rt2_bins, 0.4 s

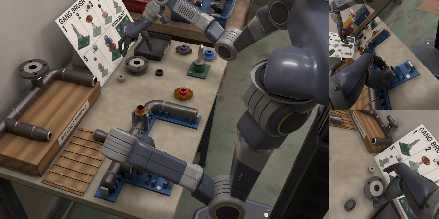R 600 -310 98, 0 1 -100, 82 57 0, 96, tips 15 -11 123, 24 101 126, 7 105 125, -10 40 66, -21 39 60. L 379 182 66, 0 0 -100, -1 100 0, 32, tips 14 -23 124, 24 -70 125, 7 -71 125, -10 -43 56, -22 -42 51. Base. Camera 145 749 880, 21 -69 -69, -95 -32 2

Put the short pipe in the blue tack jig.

0 133 122 107 128 128 128 0 128 128 128 128 128 128 128 128 128 128 128 128 128 128 128 128 129 119 128 128 128 209 128 128 128 128 128 128 128 128 128 128 128 128 128 128 128 128 128 128
